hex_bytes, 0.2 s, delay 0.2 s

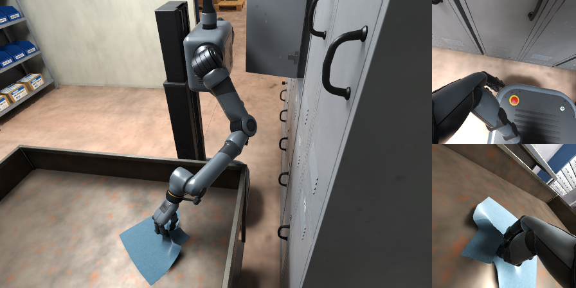R -230 887 607, 1 100 0, -75 0 -66, 1, tips 17 39 122, 24 57 125, 6 57 123, -14 42 57. L 91 1059 1383, -43 69 -58, -71 -66 -25, 96, tips 17 13 122, 29 -106 123, 6 -107 125, -18 -107 121. Camera 1501, -4 62 79, 100 6 0

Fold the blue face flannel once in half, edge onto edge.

7FE8047DA800800800FFF800800800800800800800800800800800800800800800800800800000800800800800800800800800800800800800
